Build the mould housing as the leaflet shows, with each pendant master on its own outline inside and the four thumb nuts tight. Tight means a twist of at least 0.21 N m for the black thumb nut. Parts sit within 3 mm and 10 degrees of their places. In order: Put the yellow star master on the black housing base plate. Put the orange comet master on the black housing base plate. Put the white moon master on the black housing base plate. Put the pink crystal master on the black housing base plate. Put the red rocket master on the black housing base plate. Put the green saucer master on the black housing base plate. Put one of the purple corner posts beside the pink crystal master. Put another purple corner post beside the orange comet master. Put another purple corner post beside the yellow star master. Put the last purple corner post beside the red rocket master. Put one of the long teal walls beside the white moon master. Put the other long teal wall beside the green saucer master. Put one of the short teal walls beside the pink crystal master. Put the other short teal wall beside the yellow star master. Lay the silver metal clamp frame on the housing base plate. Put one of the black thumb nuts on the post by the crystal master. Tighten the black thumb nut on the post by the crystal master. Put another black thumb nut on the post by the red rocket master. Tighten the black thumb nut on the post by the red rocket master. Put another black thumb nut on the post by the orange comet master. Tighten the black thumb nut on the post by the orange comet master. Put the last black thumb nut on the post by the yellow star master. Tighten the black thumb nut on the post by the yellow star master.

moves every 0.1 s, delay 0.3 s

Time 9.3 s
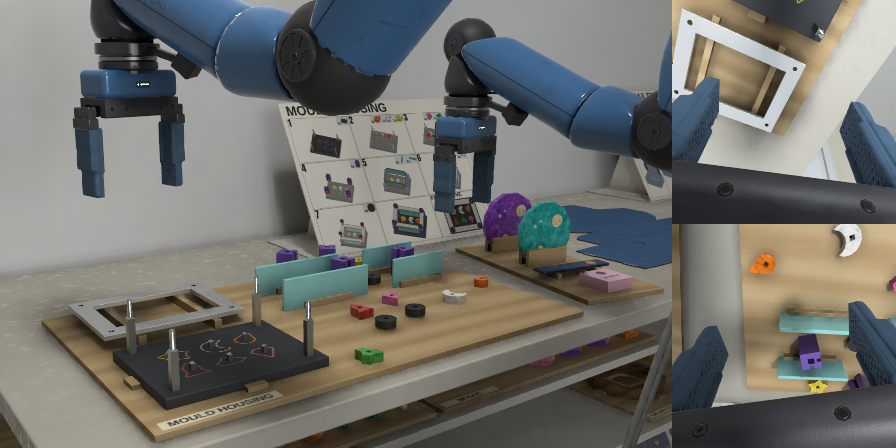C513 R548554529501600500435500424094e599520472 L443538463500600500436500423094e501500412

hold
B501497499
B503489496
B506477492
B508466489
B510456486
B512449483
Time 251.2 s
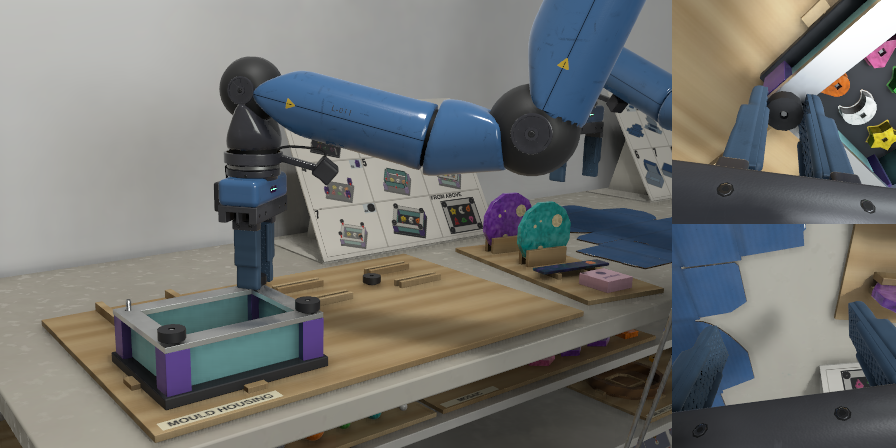C513 R610554601501600500423500436094e651520537 L476568473500600500460500408026e553519453

L500500501500558499500
L500500501500558499500
L500500500500558499500
L500500500500558500500
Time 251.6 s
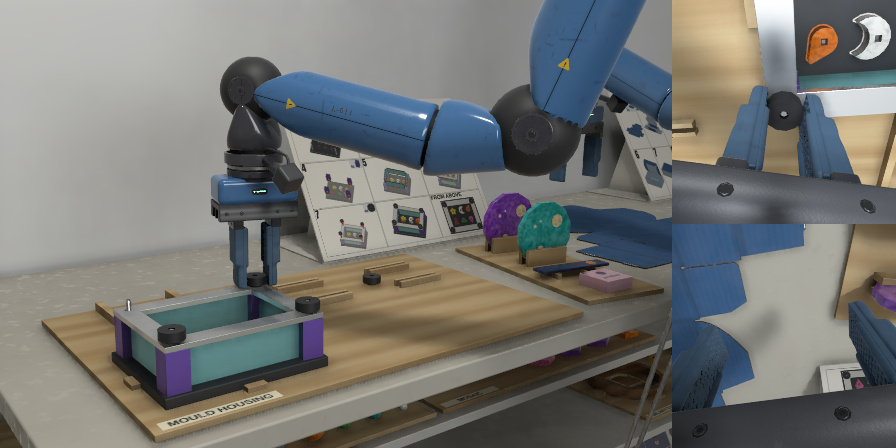C513 R610554601501600500423500436094e651520537 L476568474500600500404500473026e553519453

L500500500500558500500
L500500500500558500500
L500500500500558500500
L500500500500554500515
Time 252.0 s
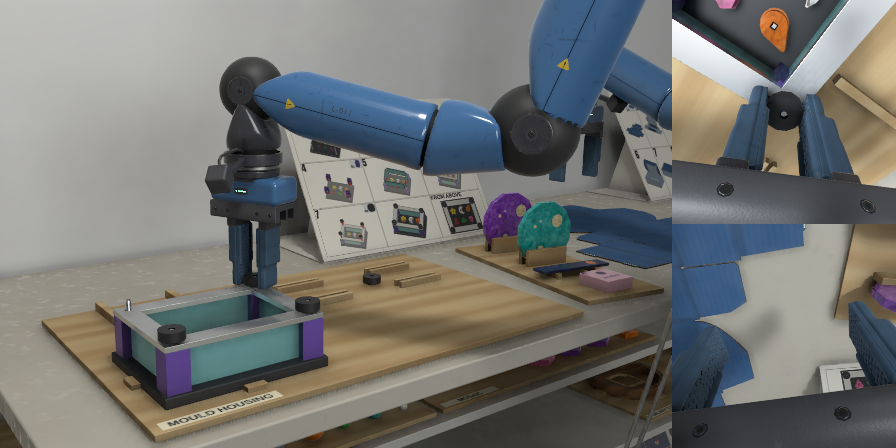C513 R610554601501600500423500436094e651520537 L476568474500600500418500558026e553519453

L500500500500534500510
L500500500500512500500
hold
hold
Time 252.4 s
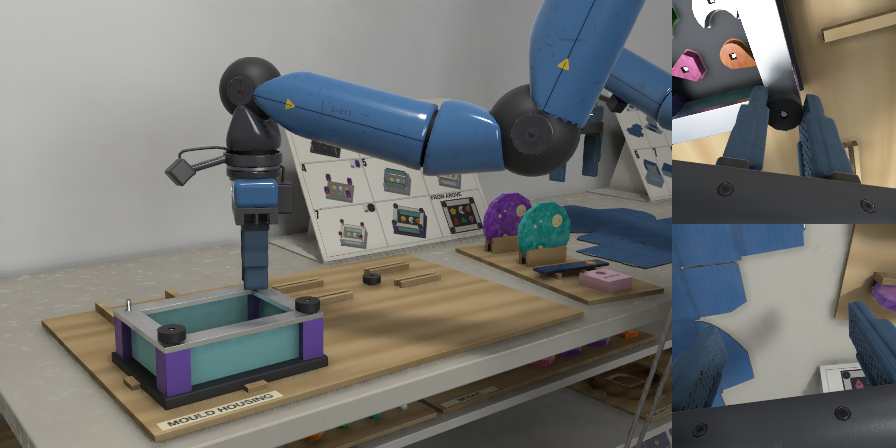C513 R610554601501600500423500436094e651520537 L476568474500600500490500600026e553519453

hold
L500500500500496500500
L500499500500478500500
L500499500500459500500
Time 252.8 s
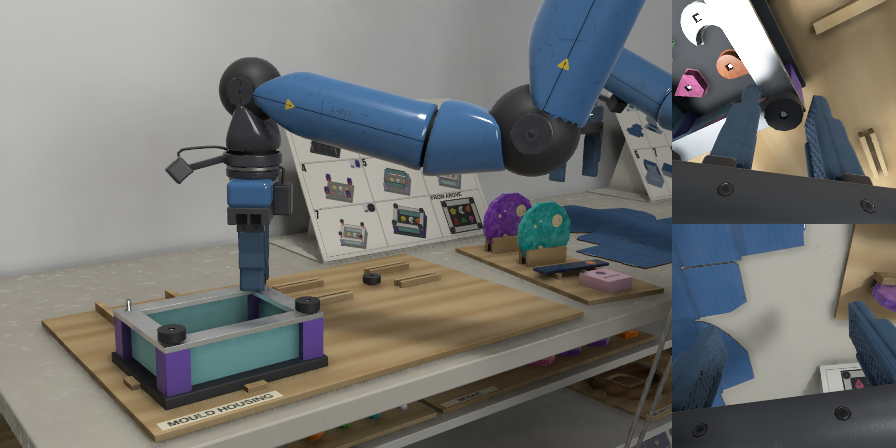C513 R610554601501600500423500436094e651520537 L476568474500600500501500600036e553519453

L500499500500450500500
L500500500500449500500
L500500500500449500500
L501500500500449499500
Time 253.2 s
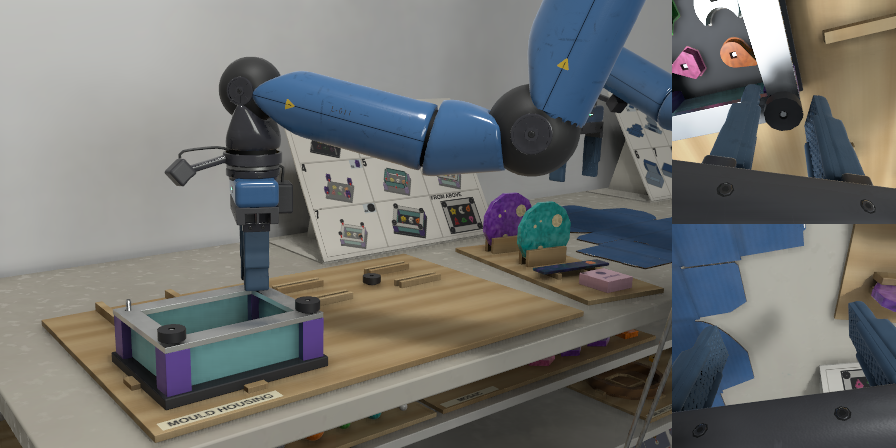C513 R610554601501600500423500436094e651520537 L476568474500600500469500595036e553519453

L500499500500449499500
L500499500500448500500
L500500499500448500500
L500500499500449500500
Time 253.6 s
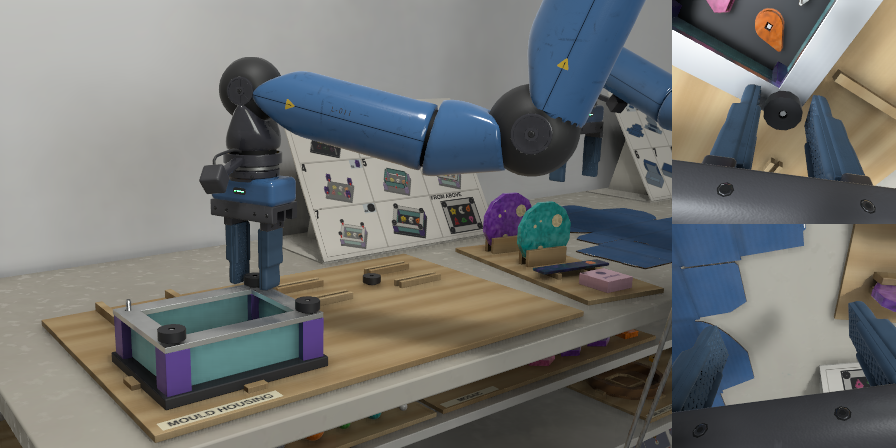C513 R610554601501600500423500436094e651520537 L476568474500600500411500546036e553519453

L500500500500449500500
L501500500500449500500
L501499500500448500500
L500499500500448500500
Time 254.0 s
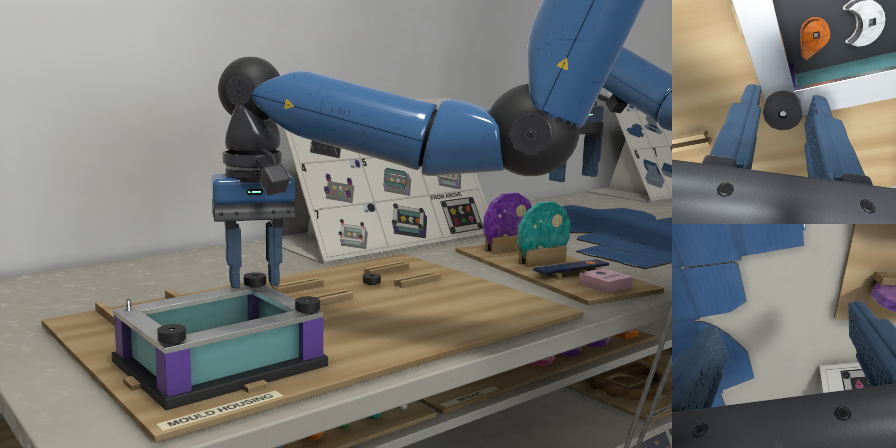C513 R610554601501600500423500436094e651520537 L476568473500600500405500469036e553519453

L500500500500449500500
L500500500500453500464
L500500500500471500500
L500500500500489500500
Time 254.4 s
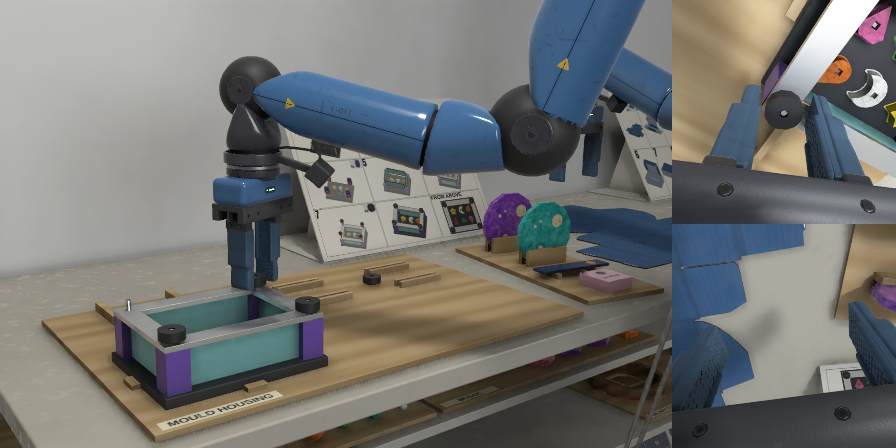C513 R610554601501600500423500436094e651520537 L476568473500600500455500411036e553519453

hold
hold
hold
hold
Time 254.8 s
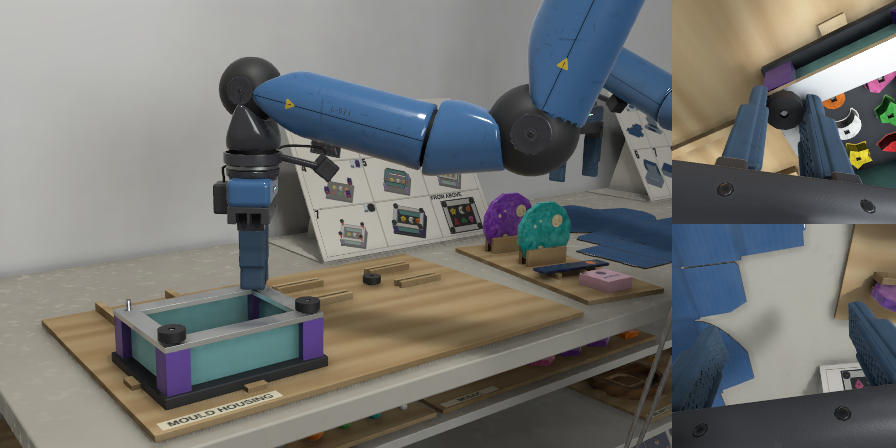C513 R610554601501600500423500436094e651520537 L476568473500600500499500400027e553519453

hold
L500500500500524500500
L500500500500547500500
L500500500500555500500
L500500500500555500500
L500500500500555500500
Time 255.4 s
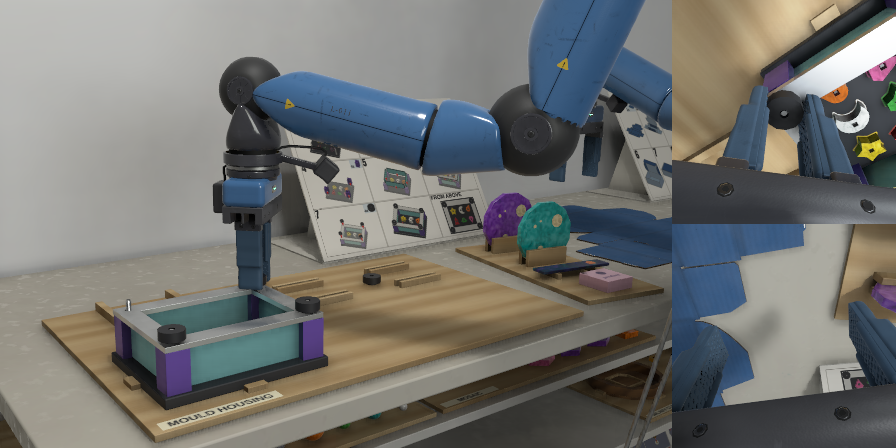C513 R610554601501600500423500436094e651520537 L476568473500600500475500403026e553519453

L500499500500555500500
L500500500500555500500
L500500500500556500500
L500500500500556500500
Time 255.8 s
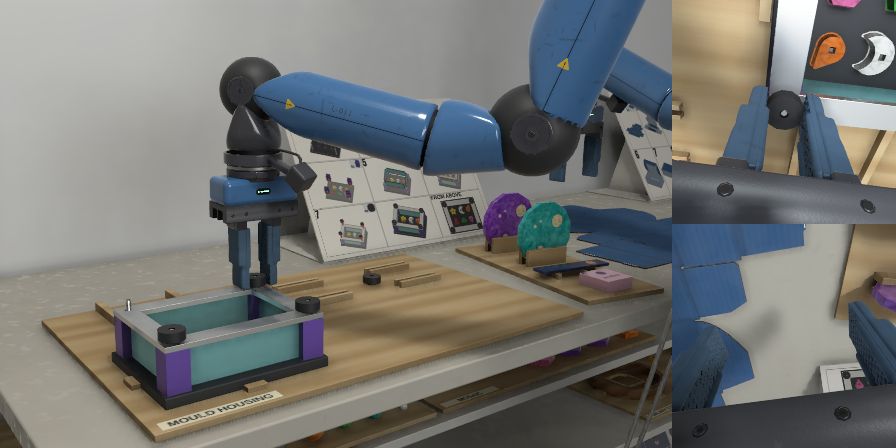C513 R610554601501600500423500436094e651520537 L476568474500600500411500454026e553519453

L500500500500554500500
L500500500500549500500
L500500500500542500500
L500500500500535500500
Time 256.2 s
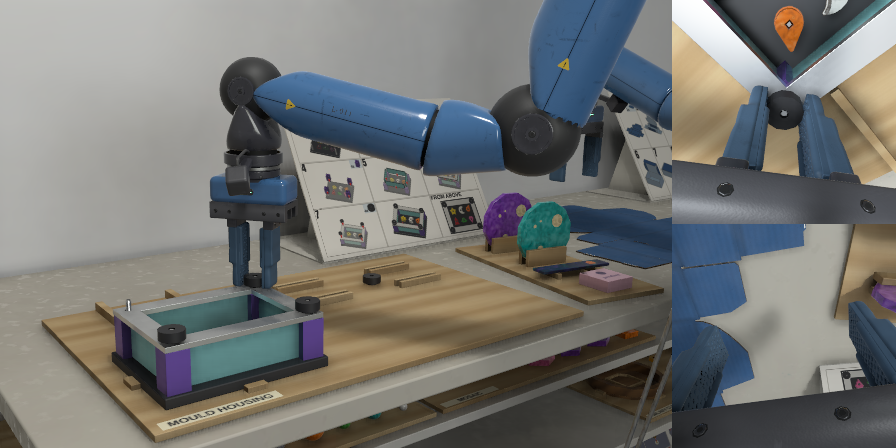C513 R610554601501600500423500436094e651520537 L476568474500600500407500536026e553519453

L500499500500528500500
L500500500500521500500
L500500500500515500500
L500500500500509500500
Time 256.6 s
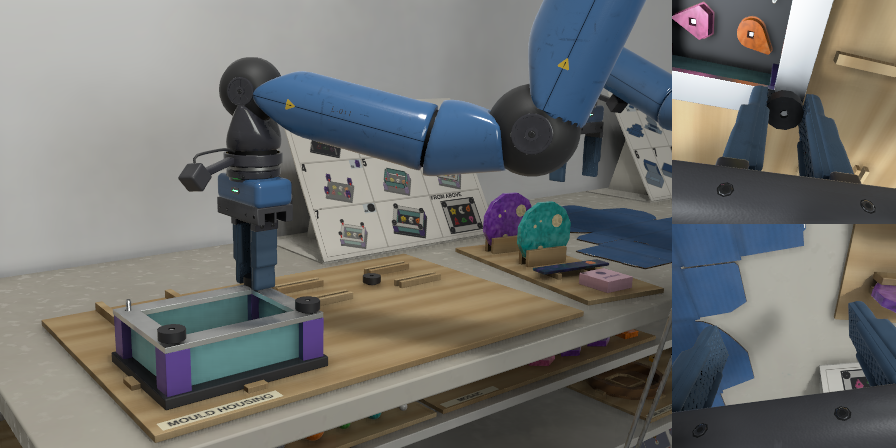C513 R610554601501600500423500436094e651520537 L476568474500600500442500582026e553519453

hold
hold
L500500500500501500514
L500500500500501500510
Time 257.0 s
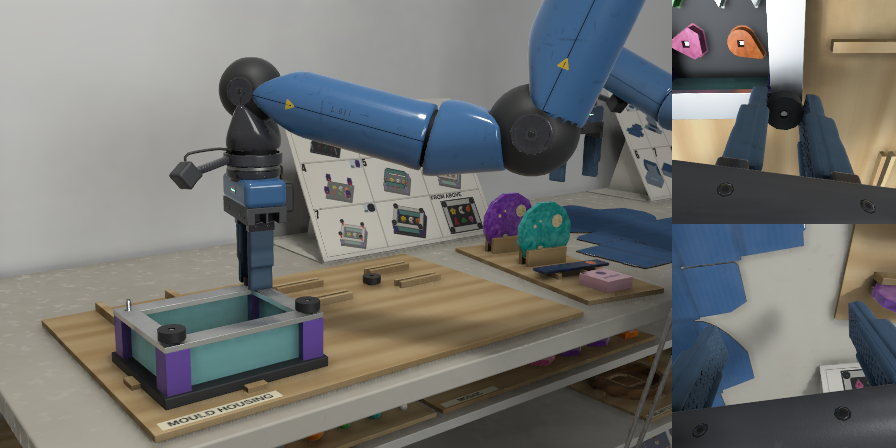C513 R610554601501600500423500436094e651520537 L476568474500600500458500591026e553519453

hold
hold
hold
hold
L501498500
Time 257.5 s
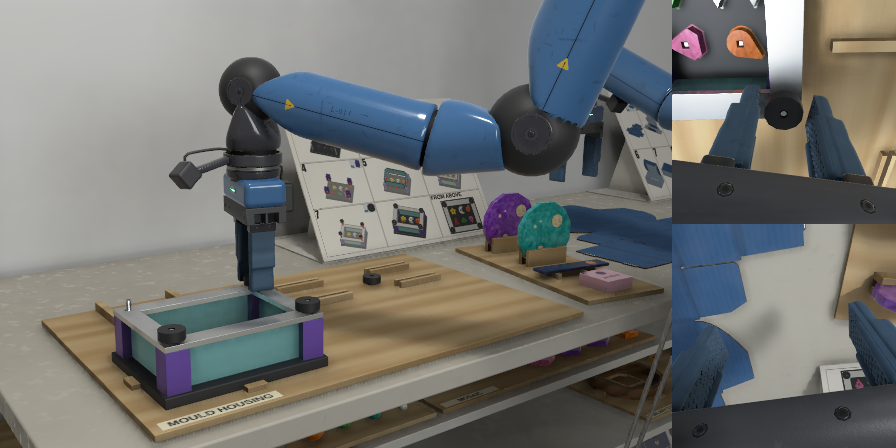C513 R610554601501600500423500436094e651520537 L476568474500600500458500591040e553519453

L501492500
L500487501500499500505
L501487503500497500500
L505491507500492500500
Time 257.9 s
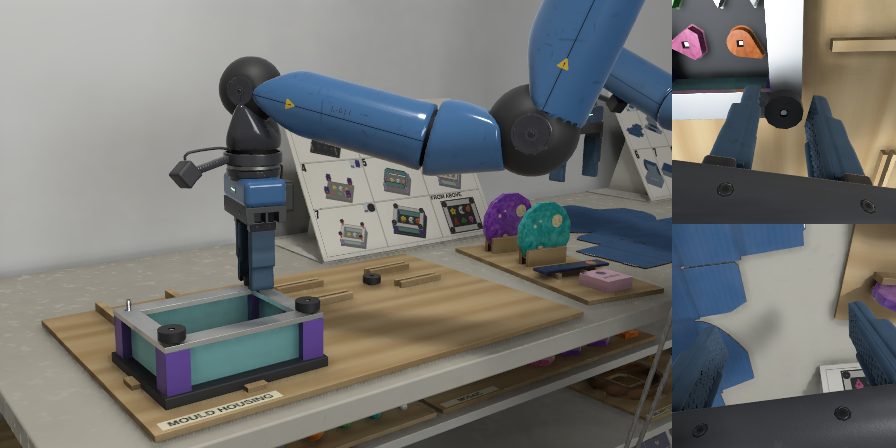C513 R610554601501600500423500436094e651520537 L476568474500600500459500591036e553519453

L515495521500479500500
L524498535500465500500
L529499542500458500500
L531500544500455500500
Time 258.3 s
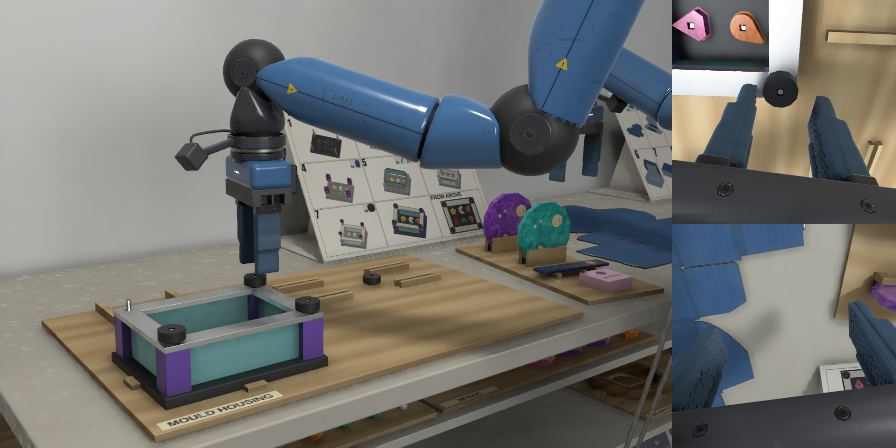C513 R610554601501600500423500436094e651520537 L478563477500600500449500586041e553519454

L531501544500454499500
L530501543500455499500
L530500543500456500500
L531500543501456500500
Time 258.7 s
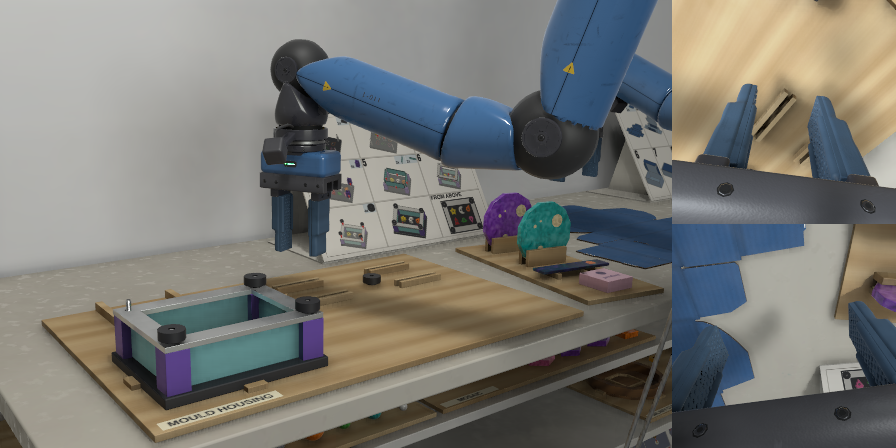C513 R610555601501600500423500436094e651520537 L491563495500600500408500539041e559520457

L531501543501455500500
L529509542501457500500
L527517540501461500500
L519518527501473499500
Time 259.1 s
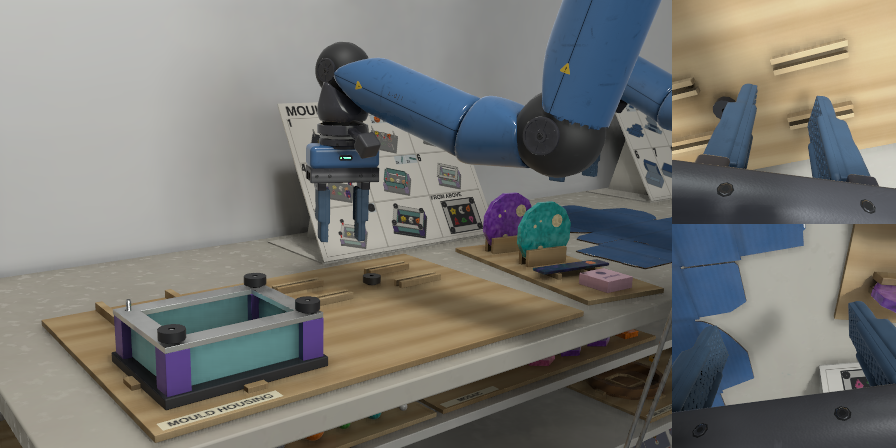C513 R610554601501600500423500436094e651520537 L504563514500600500404500472041e563520462

L509515512501487499500
L502508503500495500500
L500502500
hold
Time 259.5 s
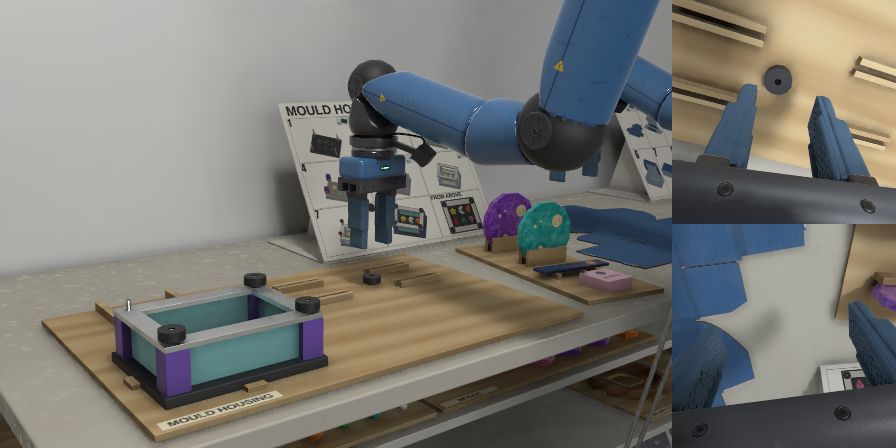C513 R610555602501600500423500436094e651520537 L514570528500600500428500430041e564520467

L500500500
hold
L500501501501501500500
L501502501501502500500
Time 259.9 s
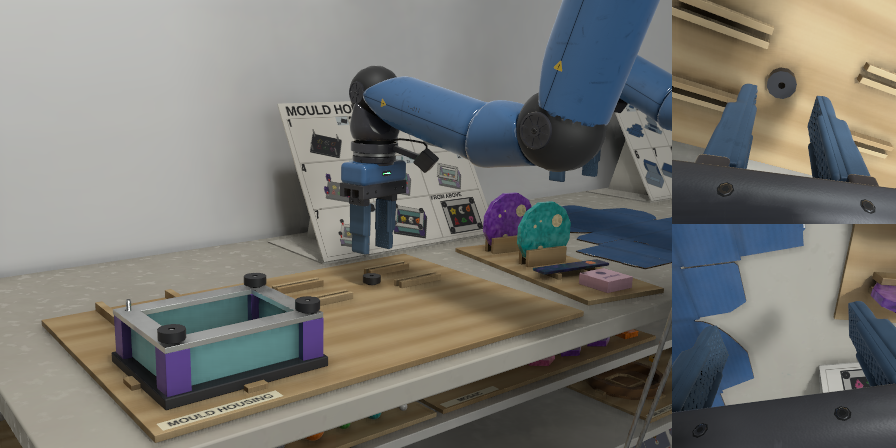C513 R610554601501600500423500436094e651520537 L514571528500600500430500429041e564519467

L501509500
L500518500
L500524500
L500526500
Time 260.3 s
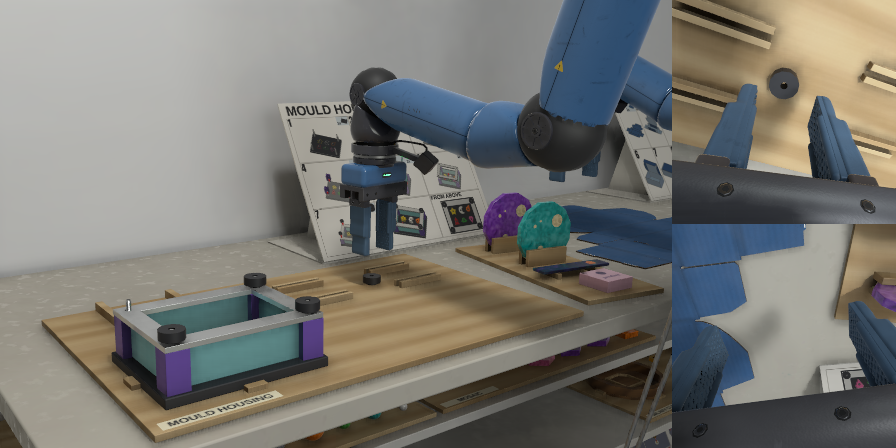C513 R610555601501600500423500436094e651520537 L514572529500600501429500430041e565520467

L500519499
L500510499500500500500
hold
L500500500
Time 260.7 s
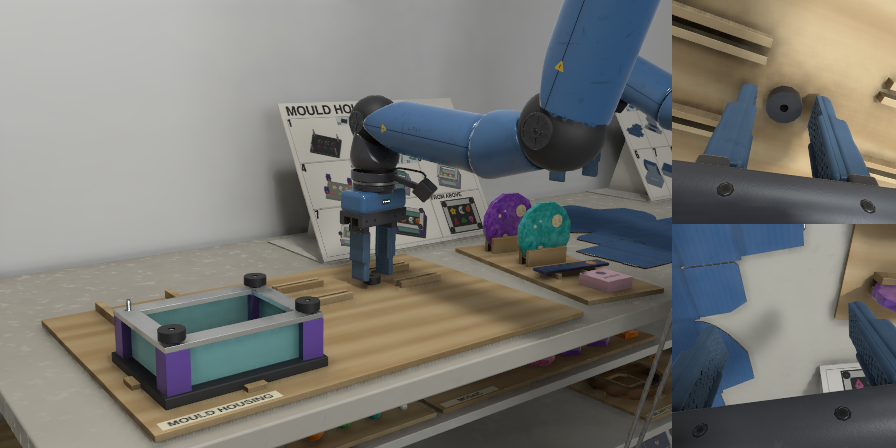C513 R610554601501600500423500436094e651520537 L514583529500600500429500430041e565520467

L500500500500500500460
hold
hold
hold
hold
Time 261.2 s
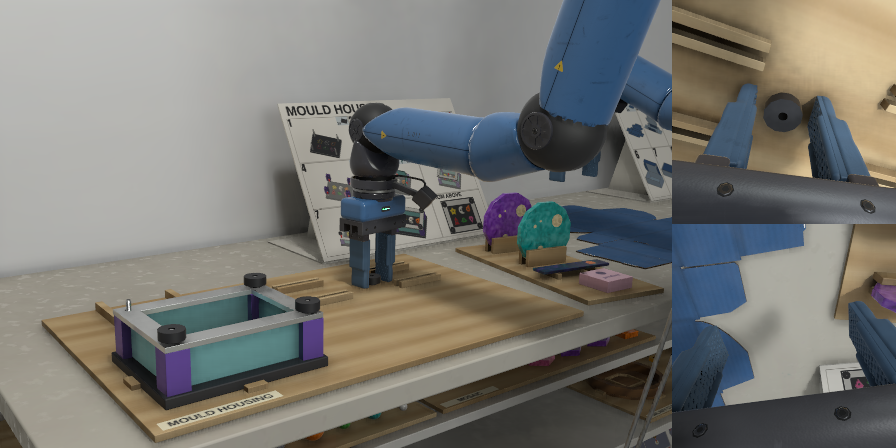C513 R610554601501600500423500436094e651520537 L514584529500600500429500430041e564520467

hold
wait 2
L500494500
L499486499500498500500
L494474493500491500500
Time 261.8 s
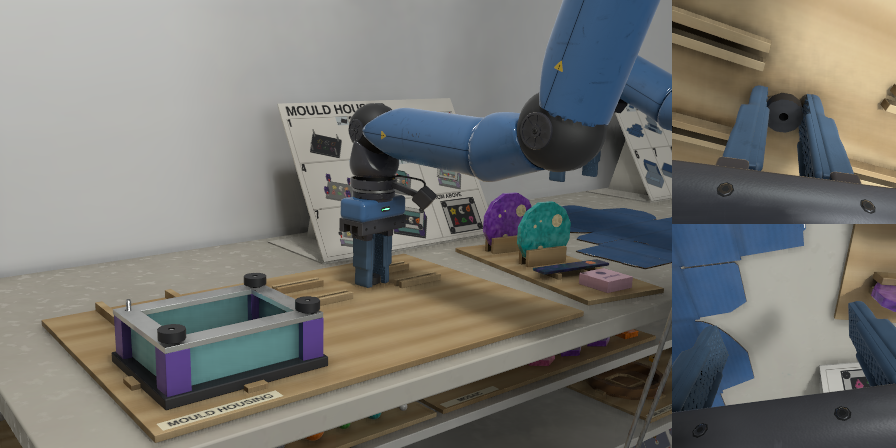C513 R610554601501600500423500436094e651520537 L514584529500600500429500430026e564520467

L487464485500481500500
L478462475500468500500
L470466467499457499500
L466477462499451499500
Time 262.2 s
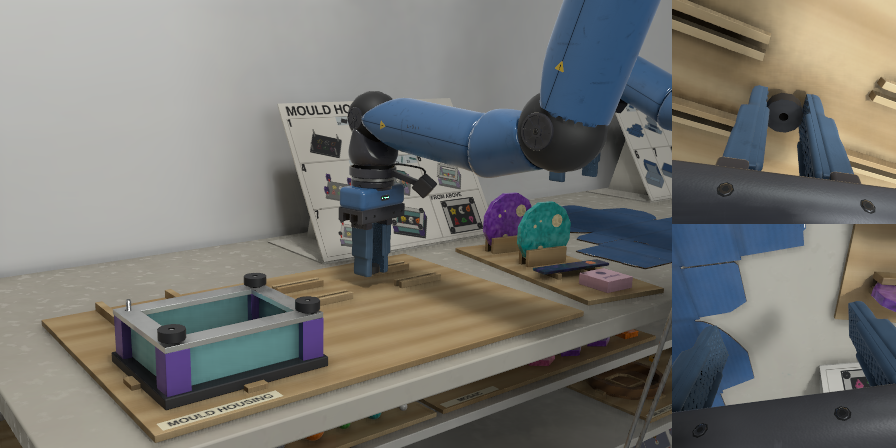C513 R610555601501600500423500436094e651520537 L513578528500600501433500426026e565520466

L465489461499450500500
L465497462499450500500
L466500463500450500500
L466501462500450501500
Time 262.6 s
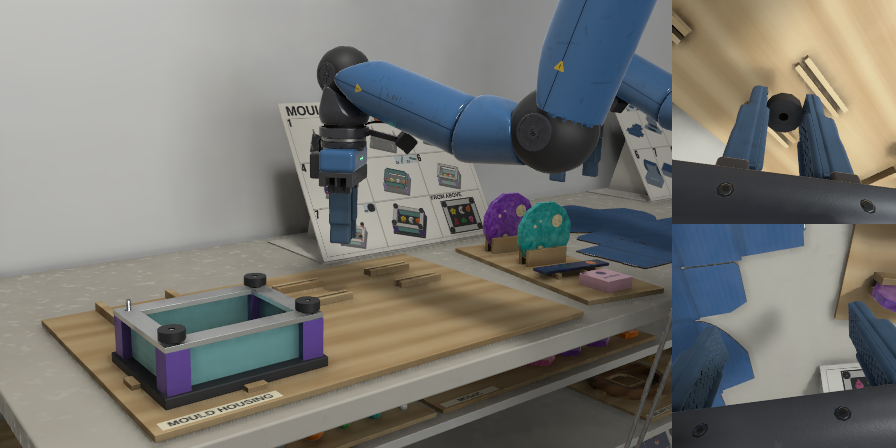C513 R610554601501600500423500436094e651520537 L501564514500600501487501401026e561520463

L465500462499450501500
L465498462499450500500
L466498463500450500500
L466499463500450501500
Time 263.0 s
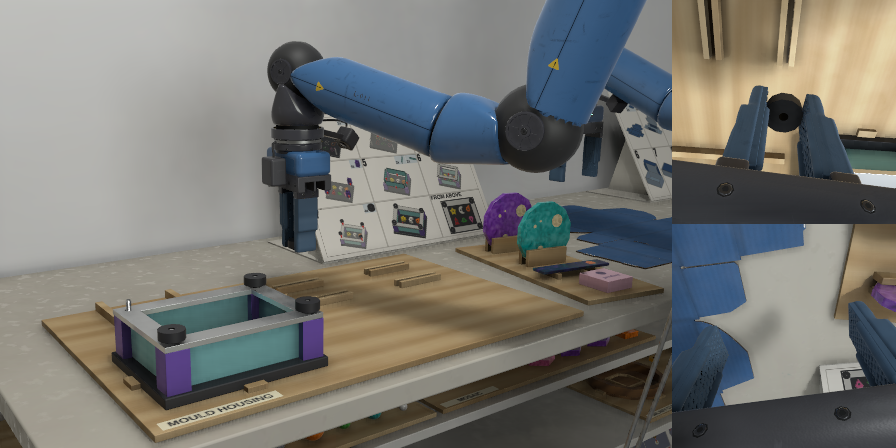C513 R610555601501600500423500436094e651520537 L486563497500600501559500420026e555519460

L467500463499451501500
L467500463499451500500
L466500463500450500500
L466499463500450501500
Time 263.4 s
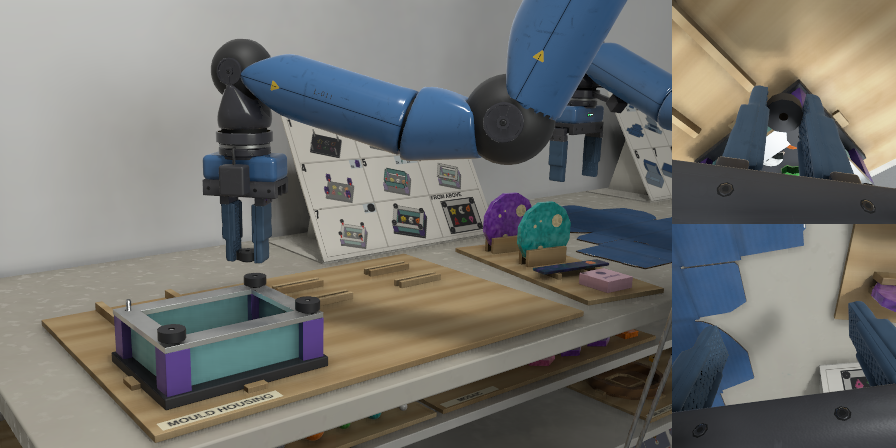C513 R610554601501600500423500436094e651520537 L471563481500600501599500484026e546516457

L466499463499451501500
L468499464499453500500
L471499468500458500500
L481502479500472501500
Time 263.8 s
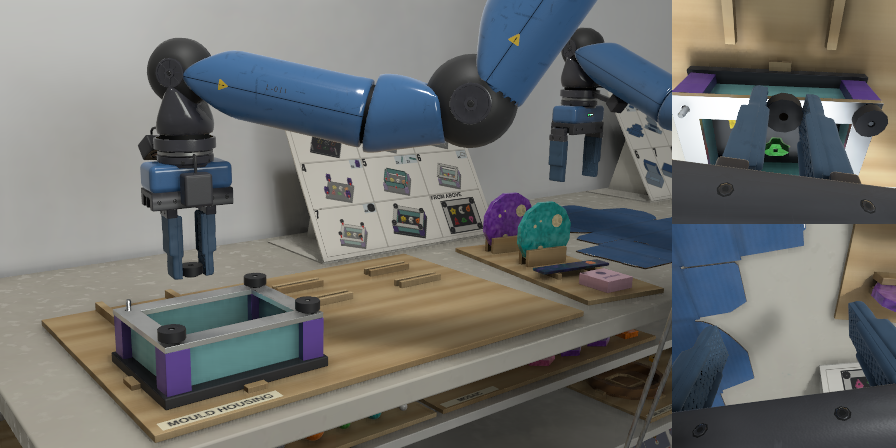C513 R610554601501600500423500436094e651520537 L456563465500600500583499556026e535510452

L491504490499486501500
L497502497499494501500
hold
hold
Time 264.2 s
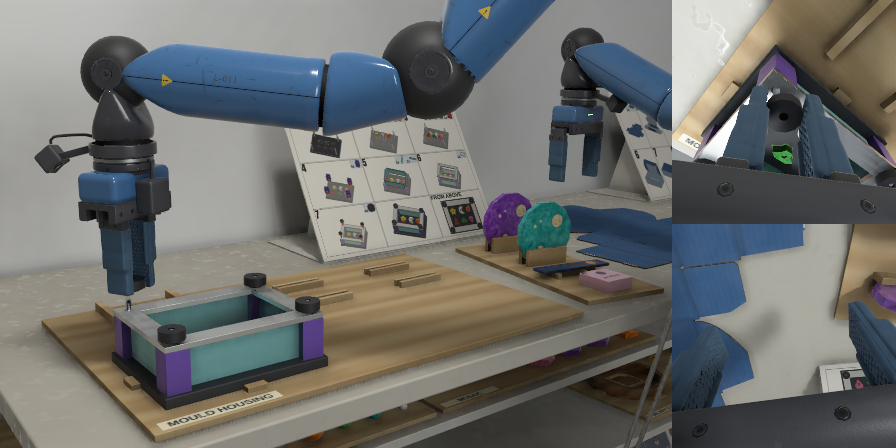C513 R610554601501600500423500436094e651520537 L444564451501600501536499593026e524503448

hold
hold
L500501500
L500502500
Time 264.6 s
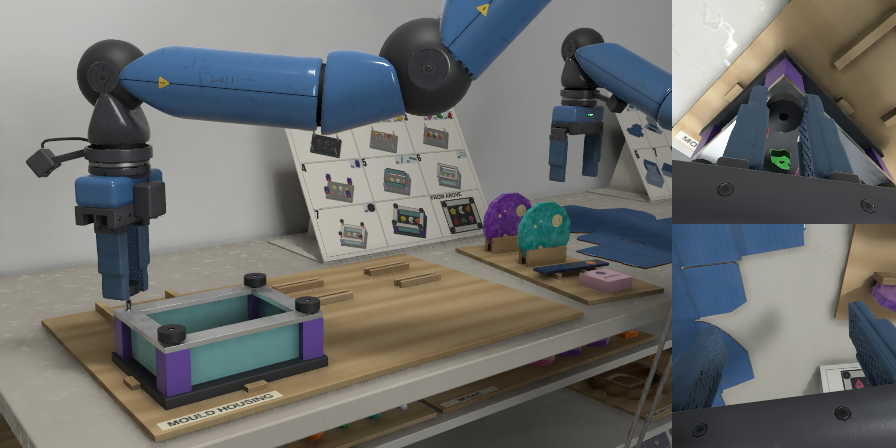C513 R610555601501600500423500436094e651520537 L443564451500600500531500595026e523503448

L500503500
L500504500
L500504500
L500504500
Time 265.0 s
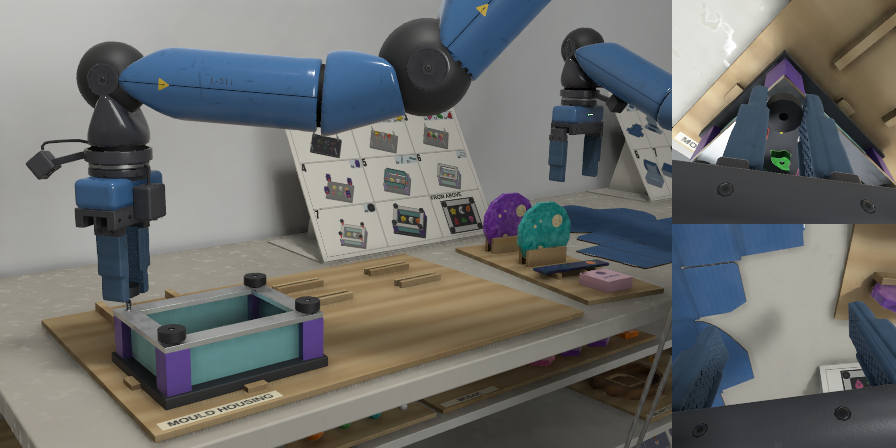C513 R610554601501600500423500436094e651520537 L443565451500600500531500595026e523503448

L500506500
L500504500
L500502500
hold
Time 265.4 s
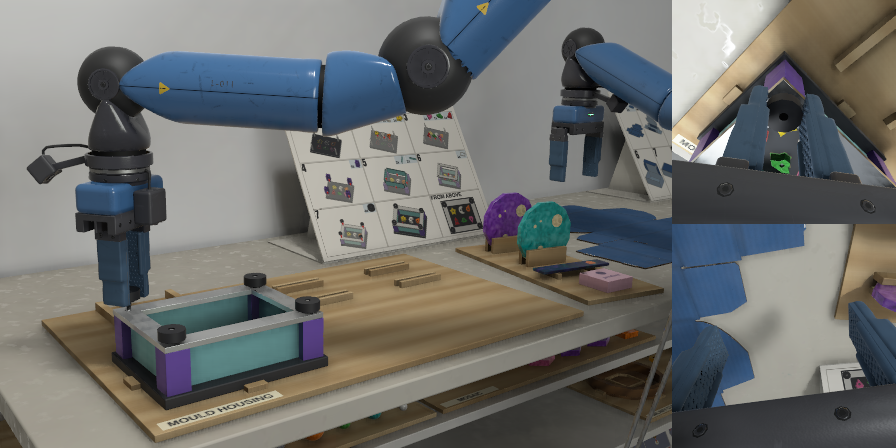C513 R610554601501600500423500436094e651520537 L443566451500600500531500595026e523502448

hold
L500501500500525500500
L500501501500549500500
L500501501500557500500
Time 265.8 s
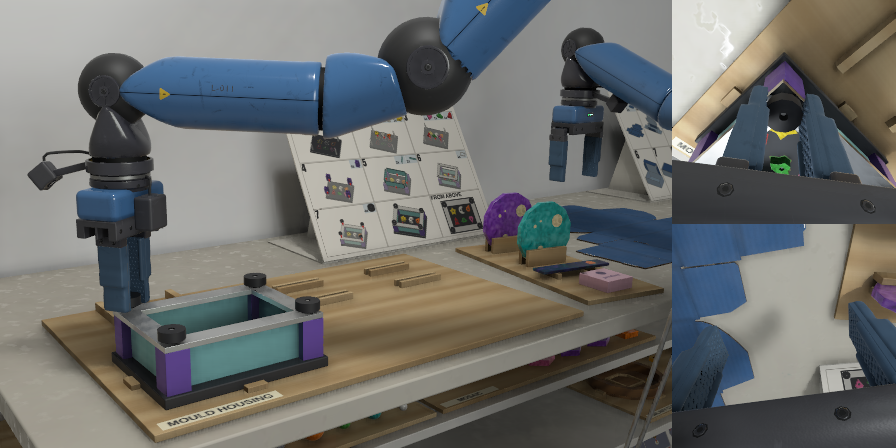C513 R610554601501600500423500436094e651520537 L444568451500600500531500595026e523502448

L500501501500558500500
L501501501500559500500
L501501501500558500500
L501501500500558500500
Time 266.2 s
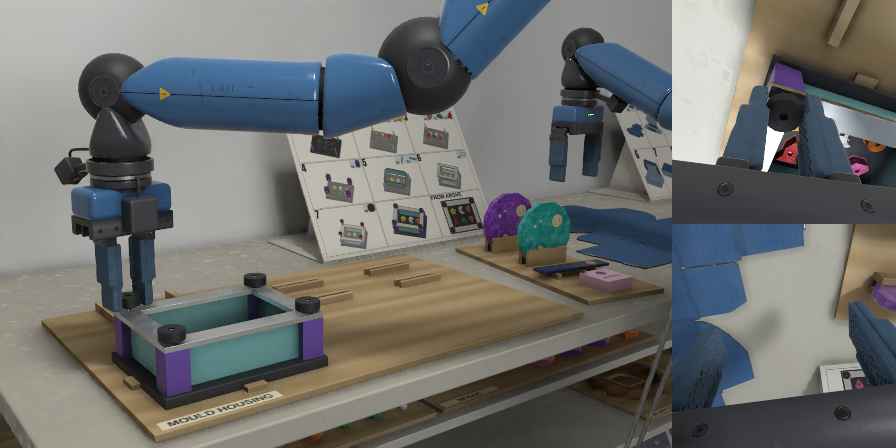C513 R610554601501600500423500436094e651520537 L444568451500600500578500562026e523502448

L501501500500558500500
L501501500500558500500
L501501500500558500500
L501501500500558499500
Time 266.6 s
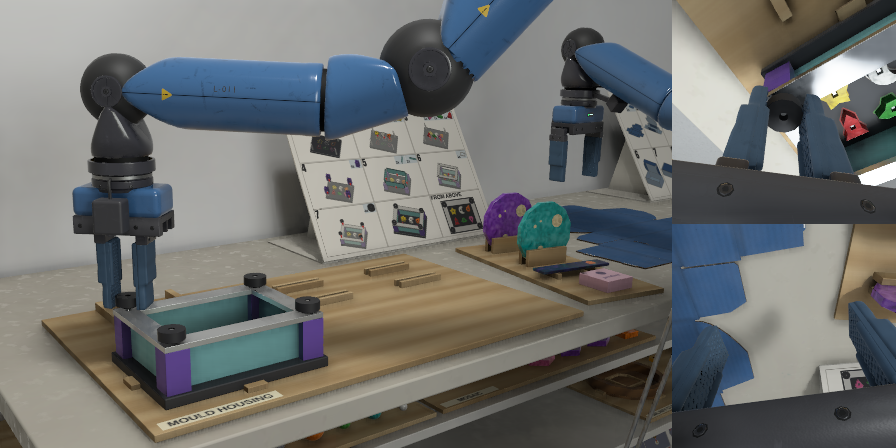C513 R610554601501600500423500436094e651520537 L444568450499600500598501479026e524503448

L501501500500558499500
L501501499500559500500
L501501499500559500500
L501501499500558500500
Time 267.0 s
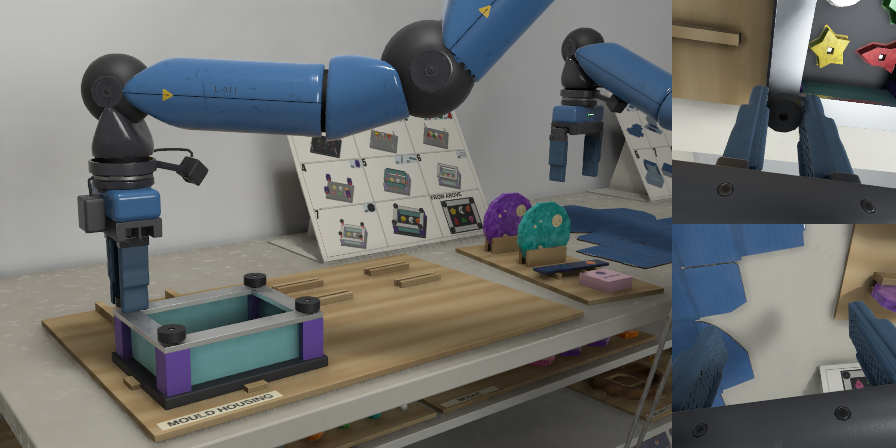C513 R610554601501600500423500436094e651520537 L444568450500600500546500411026e524503448

L500502500500558500500
L500501500500558500500
L500501500500558500500
L500501500499558500500
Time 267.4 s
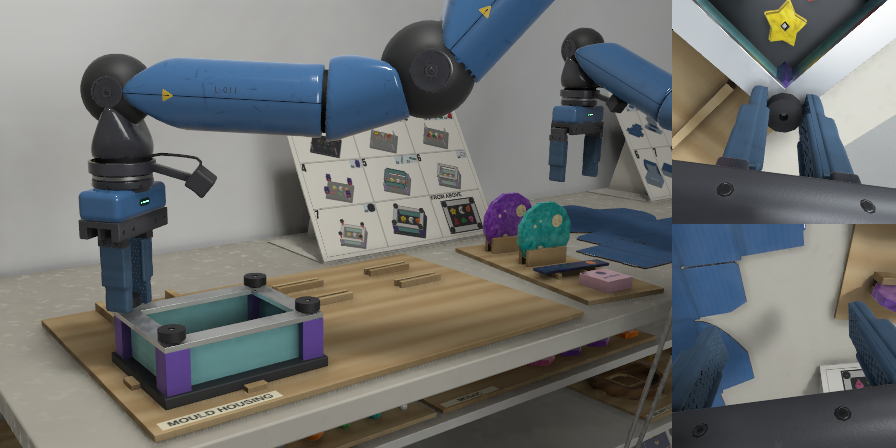C513 R610555601501600500423500436094e651520537 L444568450500600501459500409026e524503447

L500501500499558500500
L499501500500558500500
L499501500500558500500
L499501500500558500500
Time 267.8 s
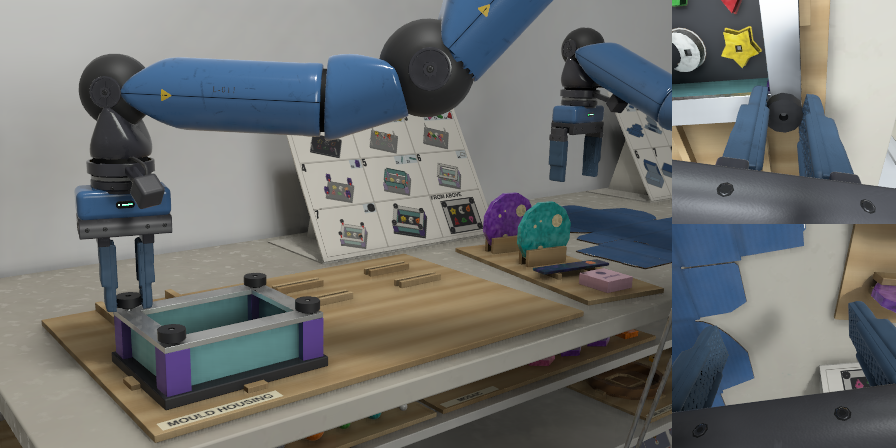C513 R610554601501600500423500436094e651520537 L444568450500600500404500473026e524503447

L499501501500558500500
L500501501500558500500
L500501501500554500515
L500501501500533500510
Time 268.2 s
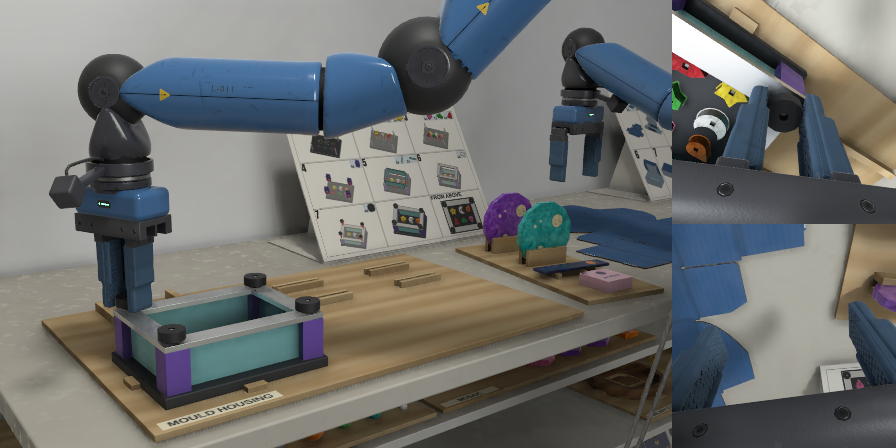C513 R610554601501600500423500436094e651520537 L443568450500600500419500558026e523502447

L500501500500511500500
hold
hold
L500500500
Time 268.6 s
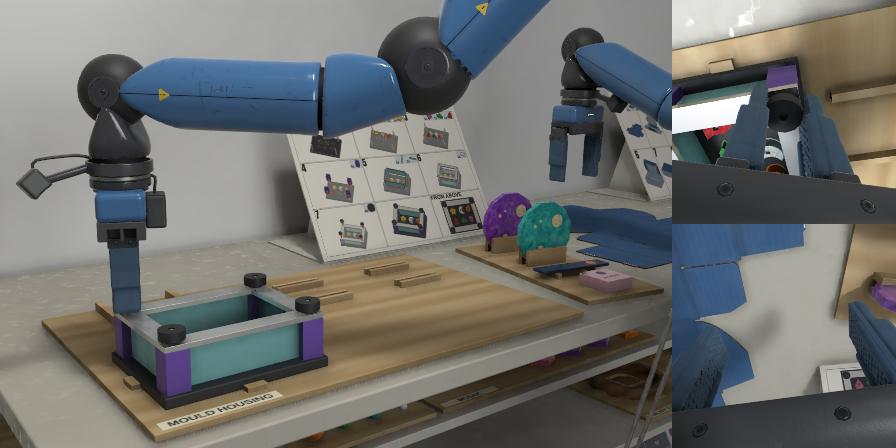C513 R610554601501600500423500436094e651520537 L443568450500600500477500597026e523502448

L500500500500496500500
L500499500500476500500
L500499500500454500500
L501499500500443500500
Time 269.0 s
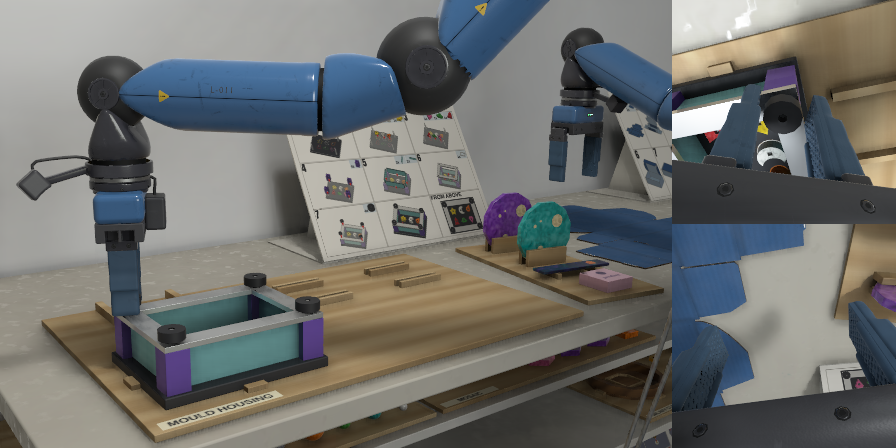C513 R610554601501600500423500436094e651520537 L443568451500600500479500598036e523502448

L501499500500442500500
L501499500500442500500
L501499500500442500500
L501499500500442500500
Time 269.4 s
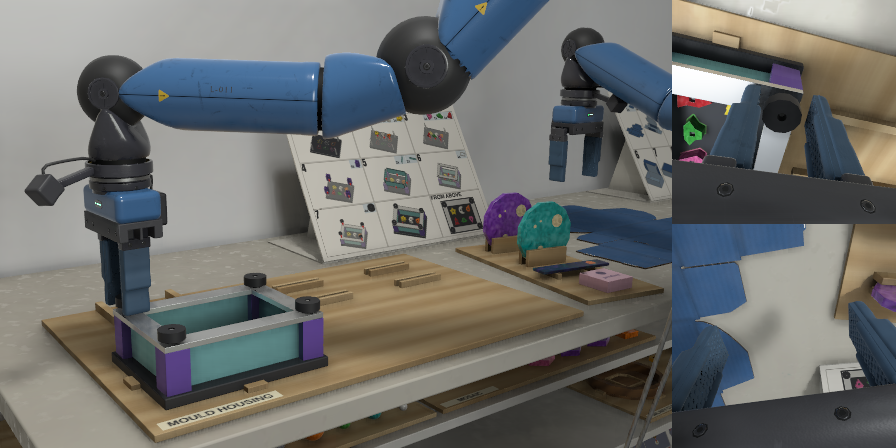C513 R610554601501600500423500436094e651520537 L443568451501600500428500570036e523502448

L500498500500442500500
L500499500500442500500
L500499500500442500500
L500500500500442500500
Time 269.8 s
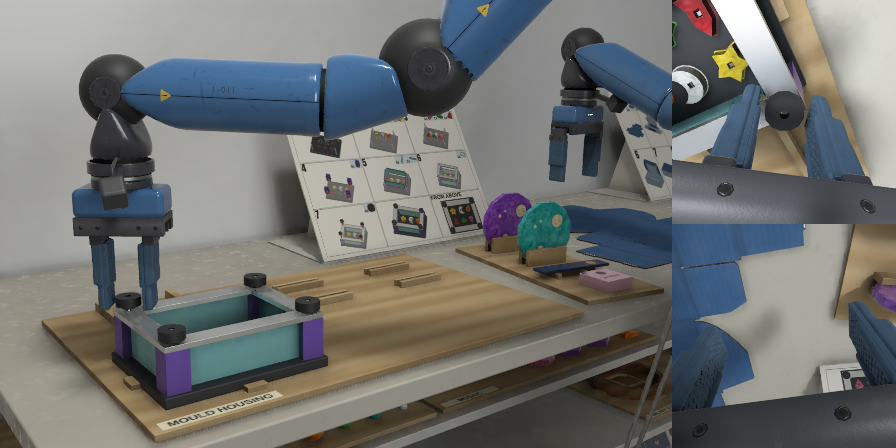C513 R610554601501600500423500436094e651520537 L444568450500600500401500488036e524503447

L500500500500442500500
L500500500500443500500
L500499500500443500500
L501499500500442500500
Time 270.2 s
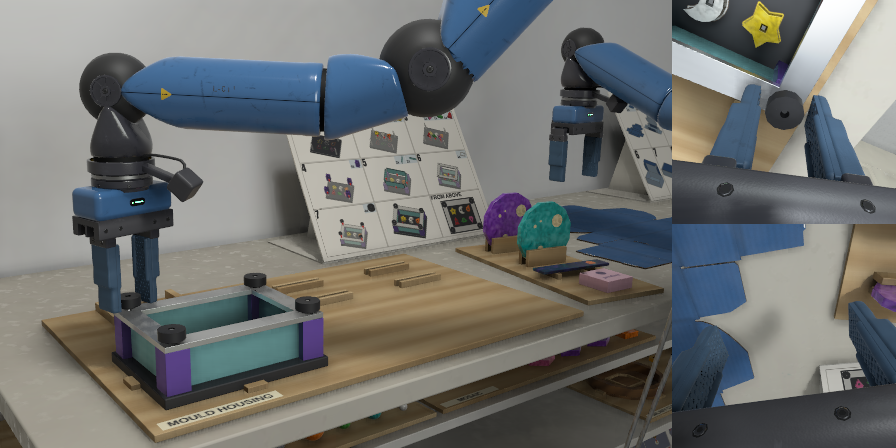C513 R610554601501600500423500436094e651520537 L444568450500600500446500416036e524503448

L501500500500441500500
L500500500500442500500
L500499500500442500500
L500499499500442500500
